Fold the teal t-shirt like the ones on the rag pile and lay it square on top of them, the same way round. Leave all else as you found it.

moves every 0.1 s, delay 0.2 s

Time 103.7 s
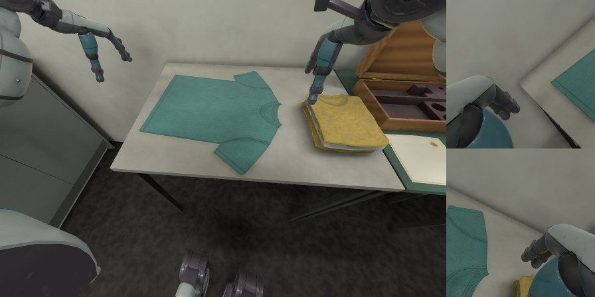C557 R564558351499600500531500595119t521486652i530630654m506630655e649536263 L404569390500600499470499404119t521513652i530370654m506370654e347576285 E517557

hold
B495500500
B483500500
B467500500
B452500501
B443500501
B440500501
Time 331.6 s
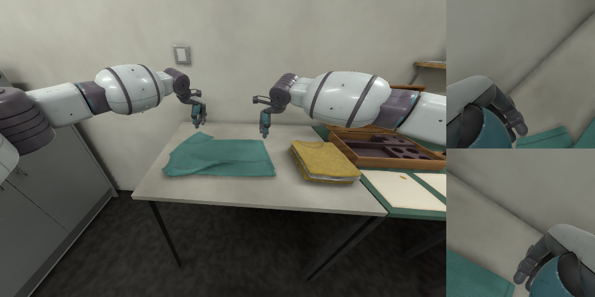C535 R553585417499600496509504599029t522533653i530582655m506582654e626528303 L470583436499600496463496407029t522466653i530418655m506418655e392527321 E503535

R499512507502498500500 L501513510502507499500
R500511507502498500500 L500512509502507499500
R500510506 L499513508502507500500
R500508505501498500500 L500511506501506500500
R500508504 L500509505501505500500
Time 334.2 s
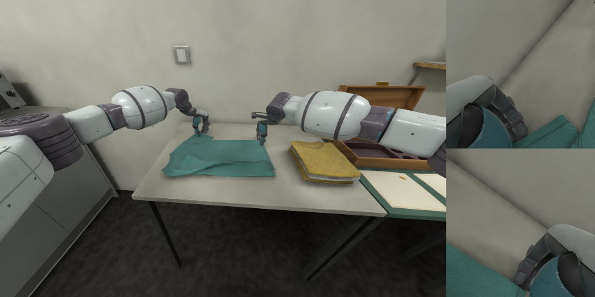C535 R553600425500600500504500600029t522533653i530582655m506582654e623536306 L471601444500600500443501418029t522466653i530418655m506418655e400541325 E503535

R500503500 L500504500
R500503500t500501500 L500504500
R500504500 L500503500
L500503500
L500504500
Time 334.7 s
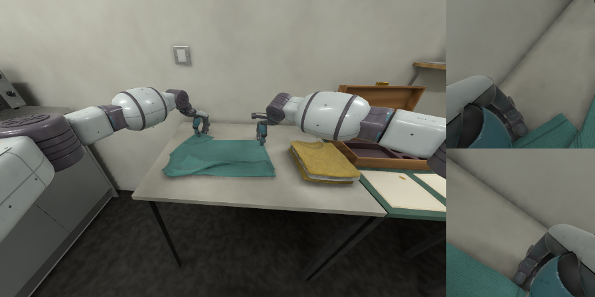C535 R553601425500600500504500600029t521533653i530582655m506582654e623536306 L471602444500600500443501418028t522466653i530418655m506418655e400542325 E503535

Rt500500501 L500505501t500500501
hold
hold
hold
hold
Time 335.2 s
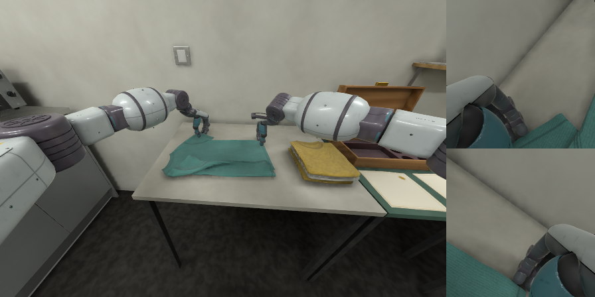C535 R553601425500600500504500600028t521534654i530582655m506582654e623536307 L471602445500600500443500418028t521466653i530418655m506418655e400542325 E503535

Rt500504500i500496500m500497500 Lt500496500i500503500m500504500
Rt500506500i500494500m500495500 Lt500494500i500505500m500506500
Ri500494500 Li500505500
Rt500506500i500494500m500495500 L500505501t500494500i500505500m500506500
Rt500506500i500494500m500495500 Lt500494500i500505500m500506500
R501505501t501506500i500494500m500495500 L500504501t500494500i500505500m500506500
Rt501506500i500494500m500495500 Lt500494500i500505500m500506500
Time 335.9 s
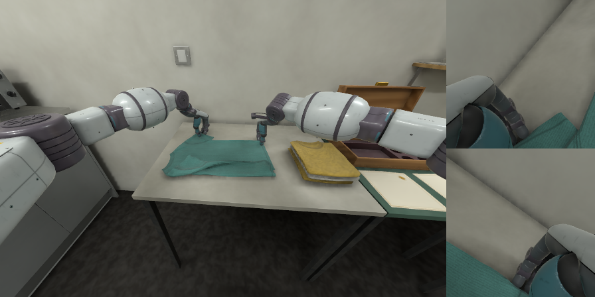C535 R553601425500600500504500600018t521539654i530577655m506578654e623536307 L471602445500600500443500418019t521462654i530422655m506423655e400542325 E503535

Rt501507499i500493499m500495500 Lt501494500i500506500m500506500
Rt500507499i500493499m500495500 L501505501t501494500i500506500m500506500
R500504501t500506500i500494500m500495500 Lt501493499i500506499m500506499
R500504501t500501500i500495500m500495500 Lt500493499i500506499m500506499
Ri500494499m500495500 L500505501t500496499i500506499m500505499
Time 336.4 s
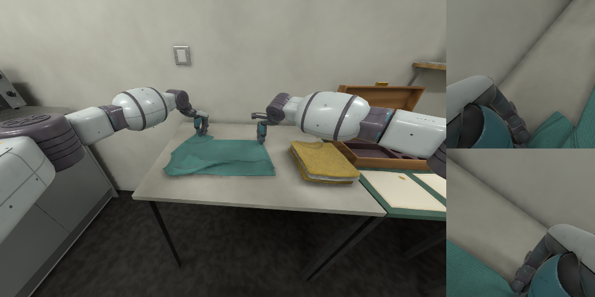C535 R553601425500600500504500600001t521547654i530567655m506569655e623536306 L471602445500600500443501418002t521454654i530431655m506433655e400542325 E503535

R501505501m500494500 Lt500497499
Rt501510498i499493498m500498499 Lt501496499m500502499
Rt502522493i499486495m501496497 Lt502484495i499508496m501505497
Rt504533487i498479491m501493495 Lt503472490i499515493m501509495
Rt504536484i498475489m501490494 Lt504464485i499521490m501511494
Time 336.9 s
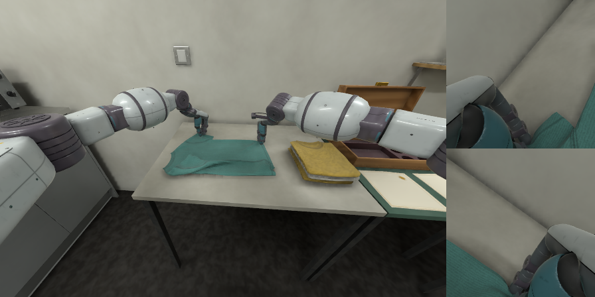C535 R553601425500600500504500600000t521545654i530564655m506563655e623536306 L471602445500600501443501418000t521453654i530435655m505437655e400542325 E503535

L500504501
Lt505466485
hold
L499505500
hold
hold
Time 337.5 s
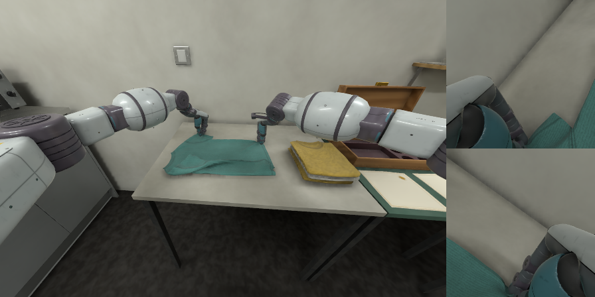C535 R553601425500600500504500600000t520548654i531562655m506563654e623536306 L471602445500600501443501418000t518450654i525433655m504438654e400542325 E503535

hold
hold
R500505501
hold
hold
L500505501
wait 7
R501502500 L499501499499499500500
R501499498 L499496497499498500500
R501497497 L499491496499497500500
R500493496 L500486494500496500500
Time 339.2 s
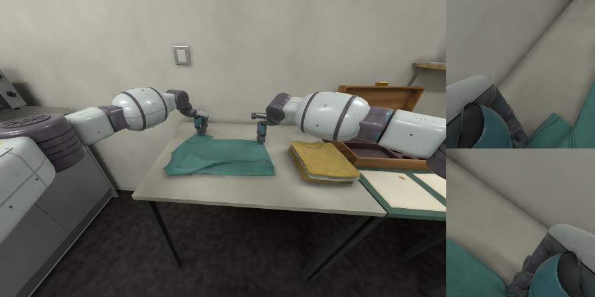C535 R553601425500600500504500600000t520548654i531562655m506563654e623536306 L471602444500600500443500418000t519450654i525433655m505438654e400542325 E503535

R500491496 L500482494500496500500
R500490496 L499482493500496500500
R500491496 L499484494499496500500
R500492497 L500486494499496500500
R500493497 L500486495500496500500
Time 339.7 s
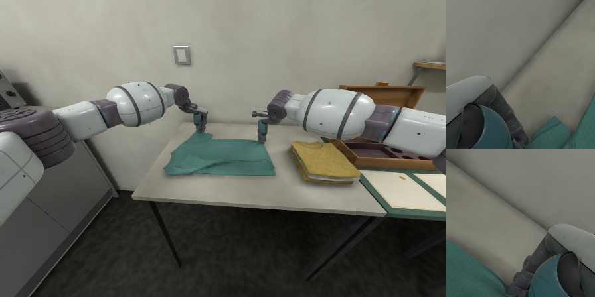C535 R553597423500600500504500600000t520548654i531562655m506563654e624535305 L471595441500600500449500414000t519450654i525433655m505438654e396538323 E503535

R500494497499501500500 L499488496500497500500
R500496498 L499494497e497492498
L500498499e499494499
R500501500500500500500 Le501498501
hold
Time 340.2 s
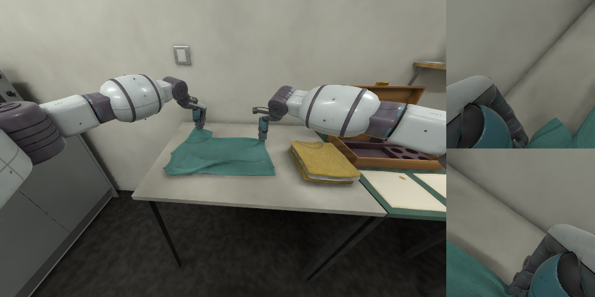C535 R553594421500600500505500600000t520548654i531562655m506563654e625533304 L471589439501600500454500411000t519450654i525433655m505438655e393534322 E503535

hold
hold
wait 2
R500499499501500500500 L500496498501498500500
R500497498 L500492495501497500500
R500496497502500500500 L500488493502496500500
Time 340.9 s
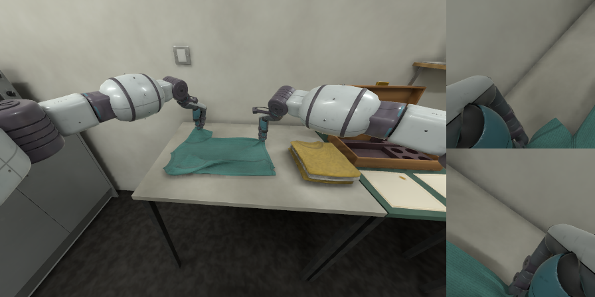C535 R553594421500600500505500600000t520548654i531562655m506563654e625533304 L471589439500600499453500412000t519450654i525433655m505438655e394533322 E503535

R500495496502500500500 L499488492502496500500
R500497496502500500500 L499488491502496499500
R500496496502500500500 L499488491501496499500
R500496496502500500500 L500488490501496499500
R500495496502500500500 L499488490502495499500
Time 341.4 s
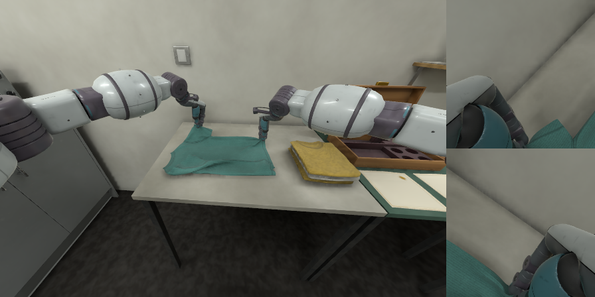C535 R553592420500600502505498600000t520548654i531562655m506563654e627533303 L470585436501600502459502409000t519450654i525433655m505438654e389530320 E503535

R500496495502500500500 L499488489502495500500
R500496494503499500500e506496495 L500488488502495500500e490489493
R500496494503500500500 L500488487502494499500
R501496495503500500500 L499488486502494499500
R499496494503500500500 L500490485503494499500
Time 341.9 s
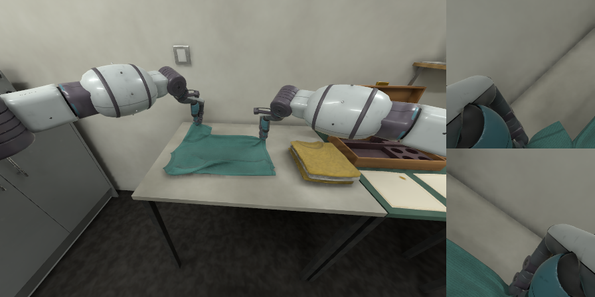C535 R553590418500600507505493600000t520548654i531562655m506563654e630532300 L470578431502600506467506406000t519450654i525433655m505438654e384527316 E503535

R500496494503500500500 L499491485503494499500
R500496493504500500500 L500491483504493499500
R501496493505500499500 L500491482504493500500
R501497491505500499500 L500491480504492500500e489494491
R500497491506500500500 L500492479504492500500e488494490
